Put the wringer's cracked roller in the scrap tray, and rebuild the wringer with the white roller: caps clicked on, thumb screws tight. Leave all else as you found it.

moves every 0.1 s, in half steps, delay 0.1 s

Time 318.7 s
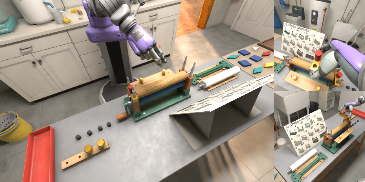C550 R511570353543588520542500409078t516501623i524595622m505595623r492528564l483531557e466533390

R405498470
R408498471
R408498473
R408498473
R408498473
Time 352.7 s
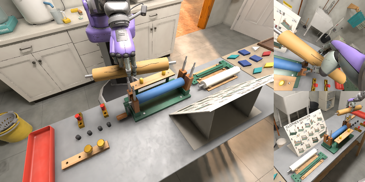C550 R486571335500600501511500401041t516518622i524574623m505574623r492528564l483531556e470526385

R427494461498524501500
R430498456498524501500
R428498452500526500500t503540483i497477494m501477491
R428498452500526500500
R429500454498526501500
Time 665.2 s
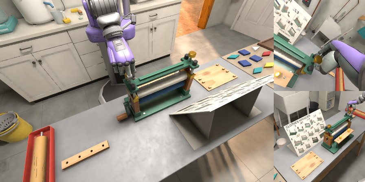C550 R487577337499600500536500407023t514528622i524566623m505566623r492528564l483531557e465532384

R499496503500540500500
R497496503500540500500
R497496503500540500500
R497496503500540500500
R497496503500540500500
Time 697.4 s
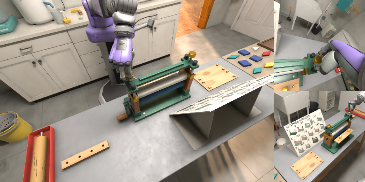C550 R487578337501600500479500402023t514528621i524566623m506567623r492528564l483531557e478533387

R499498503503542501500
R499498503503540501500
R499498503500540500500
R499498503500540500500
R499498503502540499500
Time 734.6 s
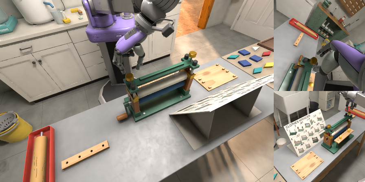C550 R490569337499600500403500478042t515519622i524576623m506576623r491532579l482532570e504524368

R538490522499462498500
R538496522500462500500
R541498523500462500500
R538498522499460498500
R538498522499460498500
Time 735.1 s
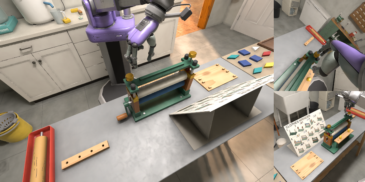C550 R501567343499600500416499446048t515516622i524579623m506579623r491532579l482532570e508522381

R538498522499462498500
R540500521499462498500
R539500519500462500500
R537498518500462500500
R538498520499462498500
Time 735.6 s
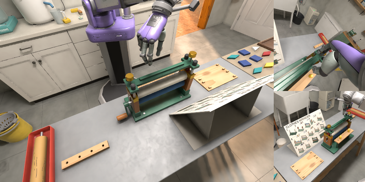C550 R512567348499600500440499420048t515516622i524579623m506579623r491532579l482532570e510523391

R538500522499462498500
R538500522499462498500
R539498519499460498500
R537496518500462500500
R537496518502462499500
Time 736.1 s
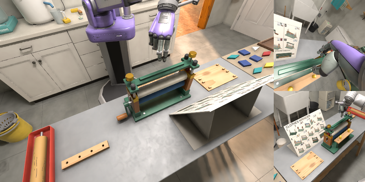C550 R522567353499600499470499405048t515516622i524579623m506579623r491532579l482532570e510523399

R535496519501462497500
R534496521499462498500
R536496521499462498500
R538498520500460500500
R538498520500460500500
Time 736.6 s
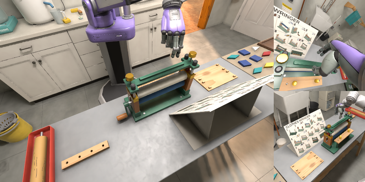C550 R532566358499600500504500400048t515516622i524579623m506579623r491532579l482532570e510523403

R538498522501462497500
R538498522501462497500
R536498521499462498500
R535498519499462498500
R536500516502462499500
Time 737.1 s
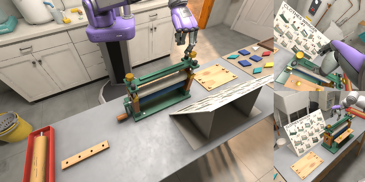C550 R542566363499600499538500408048t515516622i524579623m506579623r491532579l482532570e511523405

R537500514502462499500
R535500514501462497500
R531502514499466498500
R522506513500470500500
R517512511502480499500
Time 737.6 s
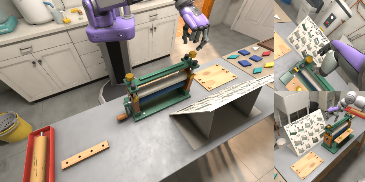C550 R552567367500600499566500425048t515516622i524579623m506579623r491532579l482532570e513523403

R511518506502490499500
R506524504
R502528499
R498530501
R496532501
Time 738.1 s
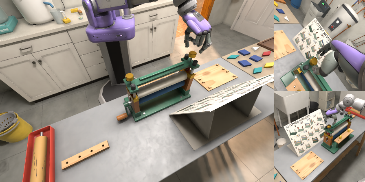C550 R555572368500600500573500432048t515516622i524579623m506579623r491532579l482532570e515527402

R496528501499500498500
R498522501
R498512501
hold
hold
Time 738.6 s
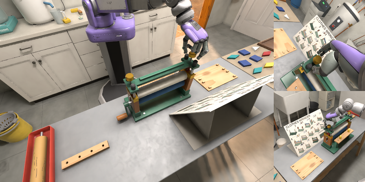C550 R555579368500600500573500432048t515516622i524579623m506579623r491532579l482532570e514533402

hold
R499498503t500504500i500497500m500496500
R500498504t500508500i500493500m500493500
R500498504t500511500i500490500m500490500
Rt500511500i500489500m500490500
Rt500509500i500494500m500495500
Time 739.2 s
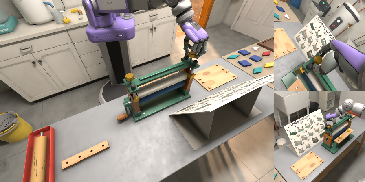C550 R555579369500600500573500432028t515527622i524569623m506570623r491532579l482532570e515533402

Rt500498500i500494500m500500499
Rt501509497i499494499m500493498r500499498l500500499
Rt502520492i498489497m500487495r500499496l501499496
Rt502522492i498489497r500499496
Rt502520492m499489496r500499496l502499496
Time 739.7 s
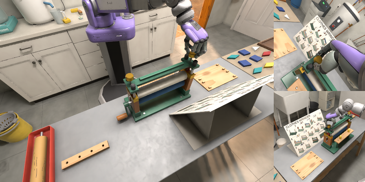C550 R556579369500600500573500432024t515528622i524566623m507568623r492531576l482532568e515533402

Rt502519493r500499496l502499496
Rt502520493r500499496l501499496
R496496501500504500500t502521492i498488497m500488496r500499496l501499496
R496496501500510500500t503524490i498487497m500486495r500499496l501500497
R496496501500518500500t504527488i498485496m500485494r500499496l500500497
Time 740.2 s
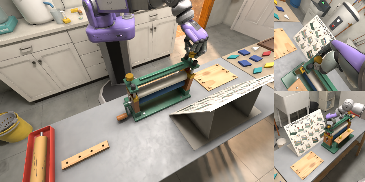C550 R555579369500600500572500431024t515528622i524566623m506568623r492529571l484530561e515533403

R498496501500522500500m499484494r500499496
R498496501500524500500m499484494r500499496l500500498
R499496503500524500500t506527488r500500496l500501498
R498496501500526500500
R498498501500526500500
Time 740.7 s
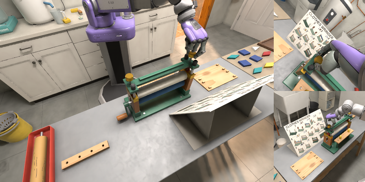C550 R556579369500600500555500417023t511529621i524564623m506569623r492528565l483531557e518533407

R498498501500520500500t510528488i498488496m499483493r500501497
R496496501500516500500
Rt513528488i497489497m499482493
hold
hold
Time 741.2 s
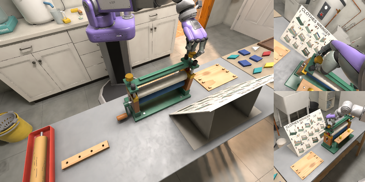C550 R556579369501600500546500411023t510529621i524564622m506569623r492529564l483531556e520533408

Rt507514496i499494499m500491497r500500499
Rt499500500i501500500m500499500r500500501
Rt499500500m500501500r499500500
Rt499500500i500501500r500500499
Rt500500499m500500499r500500499
Rt500499499i499501499m500501499
Rt500495500i500505500m500504500r500500501
Rt502490501i499511500m500508500r500500505l500500502
Rt504490501i499512500m500508500r500499506l500500508
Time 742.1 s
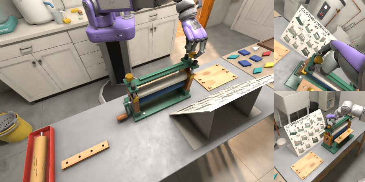C550 R556579369500600500546500411037t510522621i525572623m506576623r492529566l483531557e520533408

Ri499507500m500504500r499501508l499501511
Rt503498500r499501505l500499507
Rm500499500r499501503l500500505
Rr500501503l500501504
Rl500502504
Rr500501502l500501502
Rl500501502
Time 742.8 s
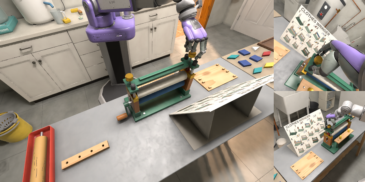C550 R556579369500600500546500411048t515516622i524579623m506579623r492531577l482532569e520533408

hold
R498494501t500496500i500504500m500504500
R498484501t500492500i500507500m500507500
R498468501t500490500i500510500m500510500
R501450502t500489500i500510499m500511500
R496438501t500489500i500510498m500511500
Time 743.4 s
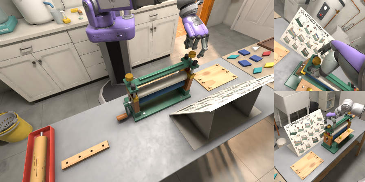C550 R556575369501600500546500411066t515507622i524588623m507588623r492531578l482532570e520531408

R491434499t501489500i500510498m500511500
R477438496501504502500t500489500i500510498m500510500
R461442493501508502500t500492500i500507498m500508500
R444446487500514500500t500495500
R430450484500516500500
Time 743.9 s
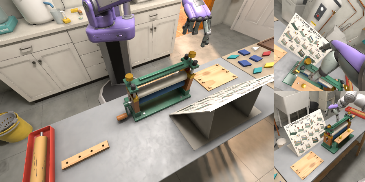C550 R550559368500600500542500409093t515491622i524602619m507604623r492531578l482532570e518518408

R420454481500518500500
R416454483500518500500
R416454483501520502500
R417454485501520502500
R417456485499518503500
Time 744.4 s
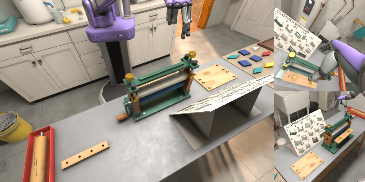C550 R530547363500600500527500404093t515490622i524603619m507605623r492531578l482532570e505508406

R416458487499518503500
R420460488501518502500
R429462489500516500500
R443470492500512500500
R460480496501508502500
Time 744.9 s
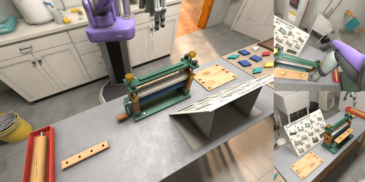C550 R511537360500600500512500401093t515490622i524603619m507605623r492531578l482532570e492500405

R476490499501506502500
hold
hold
R498498501
hold
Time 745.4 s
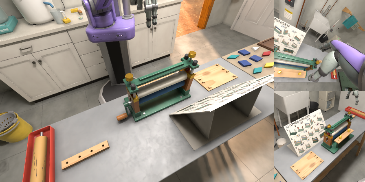C550 R507536360500600500509500400093t515490622i524603619m507605623r492531578l482532570e488498405

hold
hold
hold
hold
hold
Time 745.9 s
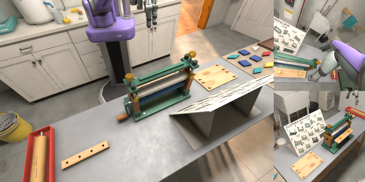C550 R507536360500600500509500400093t515490622i524603619m507605623r492531578l482532570e488498405

done
